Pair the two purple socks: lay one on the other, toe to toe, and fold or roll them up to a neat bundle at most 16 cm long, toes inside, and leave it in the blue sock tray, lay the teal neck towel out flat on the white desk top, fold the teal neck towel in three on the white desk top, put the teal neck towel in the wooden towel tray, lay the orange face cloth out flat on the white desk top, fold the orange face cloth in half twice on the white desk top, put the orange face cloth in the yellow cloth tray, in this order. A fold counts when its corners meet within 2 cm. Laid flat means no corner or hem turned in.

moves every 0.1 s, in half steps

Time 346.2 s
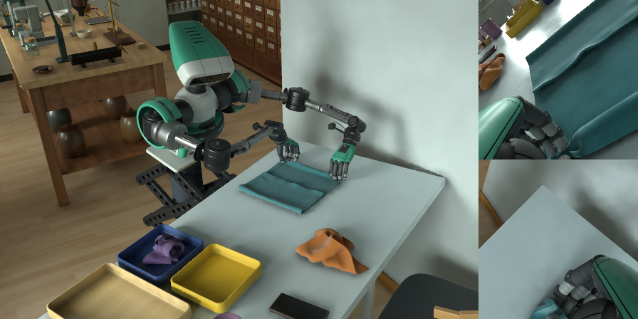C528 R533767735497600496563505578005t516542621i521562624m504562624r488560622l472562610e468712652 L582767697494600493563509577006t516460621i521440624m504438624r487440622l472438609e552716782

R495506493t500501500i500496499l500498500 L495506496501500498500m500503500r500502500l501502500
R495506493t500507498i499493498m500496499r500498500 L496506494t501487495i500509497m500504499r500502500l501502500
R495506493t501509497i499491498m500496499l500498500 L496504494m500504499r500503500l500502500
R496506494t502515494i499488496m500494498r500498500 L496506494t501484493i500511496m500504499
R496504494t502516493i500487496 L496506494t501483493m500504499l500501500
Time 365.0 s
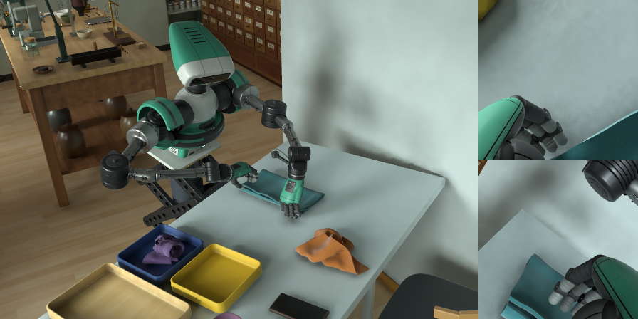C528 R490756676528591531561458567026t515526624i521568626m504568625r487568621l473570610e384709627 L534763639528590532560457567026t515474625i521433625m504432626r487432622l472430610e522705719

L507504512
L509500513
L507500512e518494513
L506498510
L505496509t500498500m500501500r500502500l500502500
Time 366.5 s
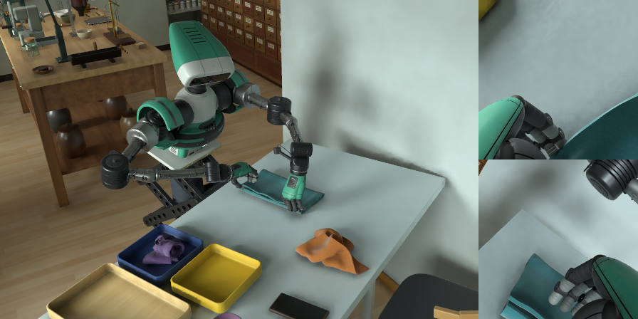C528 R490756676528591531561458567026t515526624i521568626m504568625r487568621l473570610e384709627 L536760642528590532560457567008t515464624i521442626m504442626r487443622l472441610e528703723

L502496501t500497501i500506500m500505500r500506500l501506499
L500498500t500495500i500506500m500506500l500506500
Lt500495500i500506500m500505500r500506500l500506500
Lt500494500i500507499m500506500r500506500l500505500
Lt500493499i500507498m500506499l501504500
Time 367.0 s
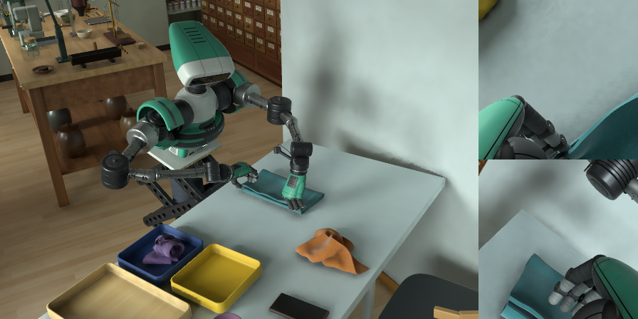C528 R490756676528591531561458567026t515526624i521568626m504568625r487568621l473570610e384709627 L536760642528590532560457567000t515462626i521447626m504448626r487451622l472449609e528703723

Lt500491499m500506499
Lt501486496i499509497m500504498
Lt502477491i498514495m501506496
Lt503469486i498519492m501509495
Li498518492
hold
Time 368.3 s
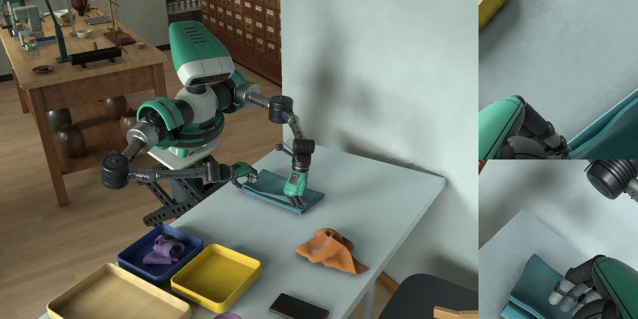C528 R491756676528591531561458567026t515526624i521568626m504568625r487568621l473570610e384709627 L538758643527592530562460568000t515460626i521449626m503450626r487453622l473451610e530703725

L509482504496500503500
L507482503496500505500
L507484508495500506500
L506484510496500505500
L506484510494500504500
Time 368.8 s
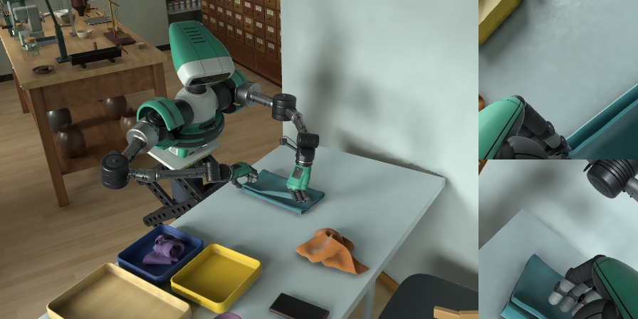C528 R491756676528591531561458567026t515526624i521568626m504568625r487568621l473570610e384709627 L540754644524594526563465569000t515460626i521449626m503450626r487453622l473451610e533702728

L505482507493500505500
L505482507492500507500
L505484507495500506500
L505484507495500506500
L504484506495500506500
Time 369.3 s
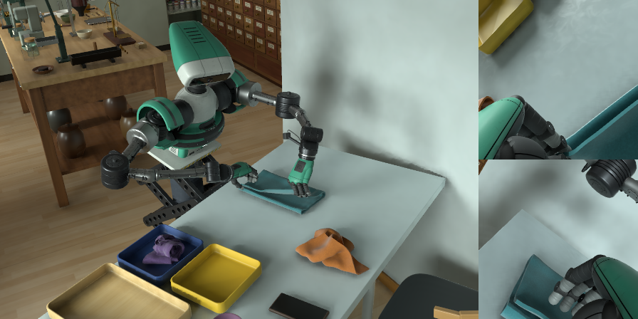C528 R491756676528591531561458567026t515526624i521568626m504568625r487568621l473570610e384709627 L541750646519596521565472571000t515460626i521449626m503450626r487453622l473451610e537702732

L502490505496500505500
hold
hold
hold
hold
R499508506500498500500
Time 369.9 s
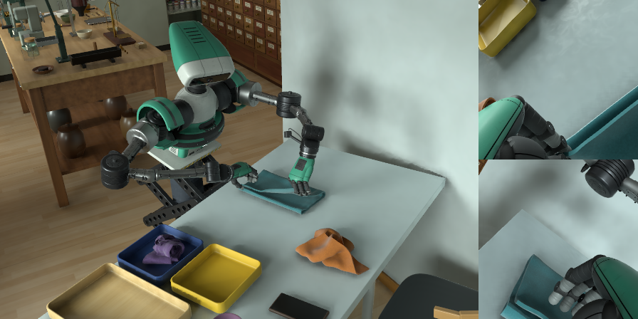C528 R490756676528591531561458567026t515526624i521568626m504568625r487568621l473570610e384709627 L541749646517597519565474571000t515460626i521449626m503450626r487453622l473451610e538702734

R501516512
R504522515
R506520514501500498500
R508516515
R509510513
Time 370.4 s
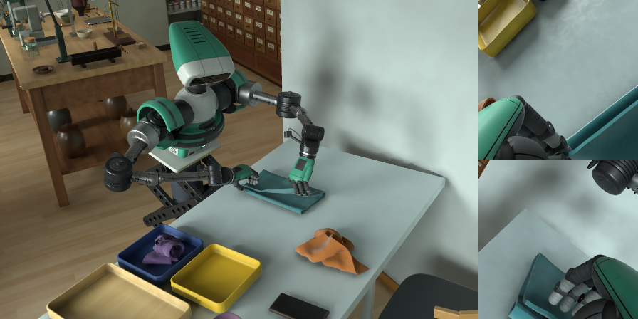C528 R492761679528590532560457568026t515526624i521568626m504568625r487568621l473570610e386711626 L541749646517597519565474571000t515460626i521449626m503450626r487453622l473451610e538702734

R509504513
R510502512
R507500512
R508500511
R508498511
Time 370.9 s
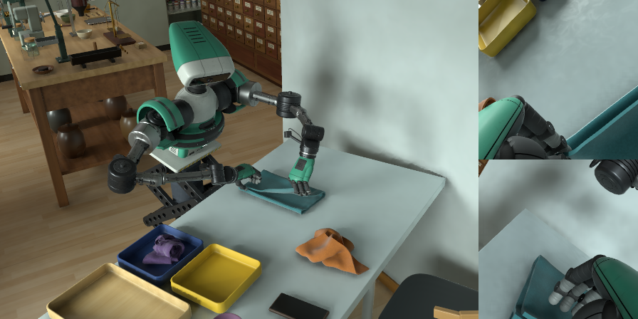C528 R494761682528590532560457568026t515526624i521568626m504568625r487568621l473570610e389713626 L541749646517597519565474571000t515460626i521449626m503450626r487453622l473451610e538702734

R508496511
R506496510
R507496508
R507498508
R505498507e511494496
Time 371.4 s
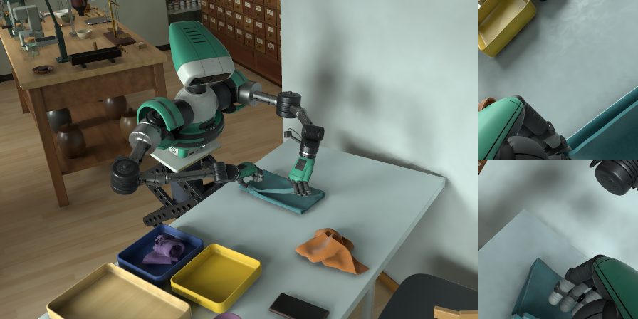C528 R496761684528590532560457568026t515526624i521568626m504568625r487568621l473570610e392714625 L541749646517597519565474571000t515460626i521449626m503450626r487453622l473451610e538702734

hold
R501498503
hold
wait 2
R500494500
R500490500499500502500
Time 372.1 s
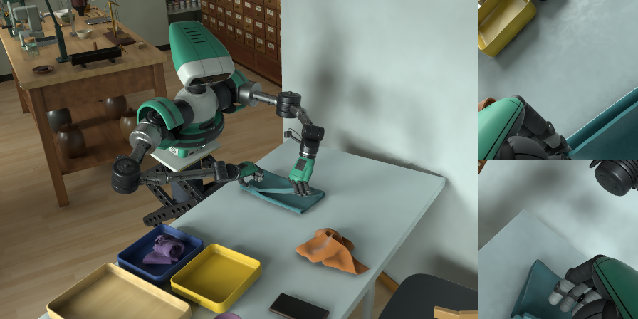C528 R496760685528590532560457568026t515526624i521568626m504568625r487568621l473570610e392713625 L541749646517597519565474571000t515460626i521449626m503450626r487453622l473451610e538702734

R502488501
R501492503
R502494505
R504496506
R505498509
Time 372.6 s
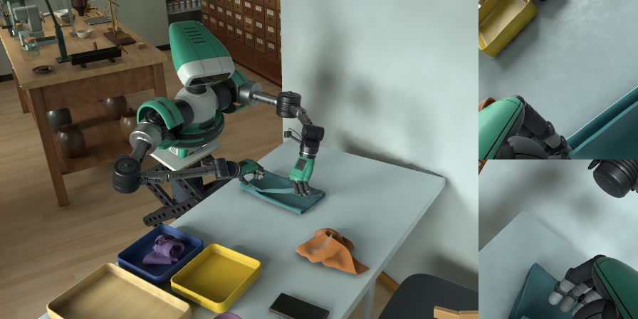C528 R497758686528591532560458568026t515526624i521568626m504568625r487568621l473570610e393712624 L541749646517597519565474571000t515460626i521449626m503450626r487453622l473451610e538702734

R505500509
R504500506
hold
hold
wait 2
R497500496
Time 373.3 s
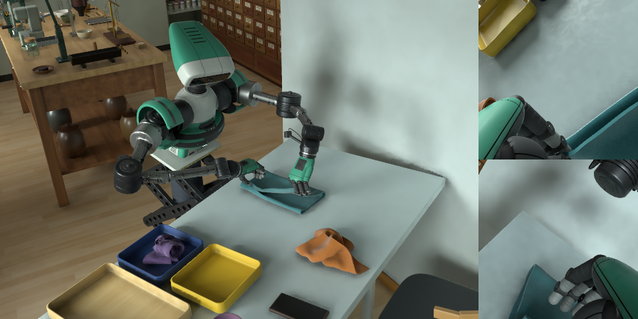C528 R498758687528591532560458568026t515526624i521568626m504568625r487568621l473570610e394712624 L541749646517597519565474571000t515460626i521449626m503450626r487453622l473451610e538702734

R495504493499502497500
R492506489
R490506488
R490504488
R491504487
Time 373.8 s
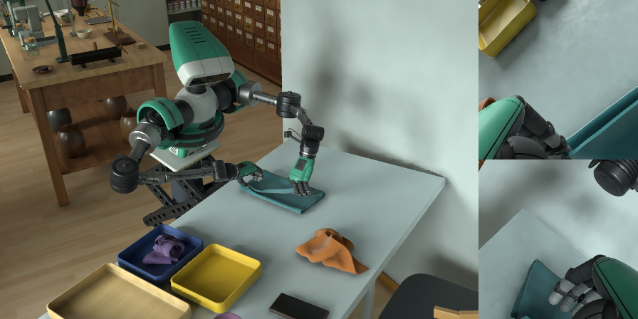C528 R496760684529591531560458567026t515526624i521568626m504568625r487568621l473570610e391712625 L541749646517597519565474571000t515460626i521449626m503450626r487453622l473451610e538702734

R491504487
R490504488
R490502488
R492500489
R491500487
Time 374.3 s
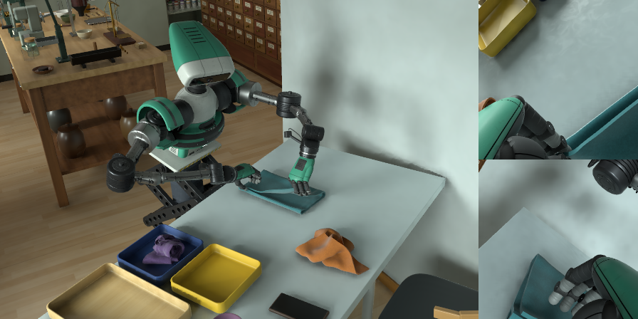C528 R494760681529591531561458567026t515526624i521568626m504568625r487568621l473570610e388712626 L541749646517597519565474571000t515460626i521449626m503450626r487453622l473451610e538702734

R490498488
R489496486
R491492487
R493486483
R494480481
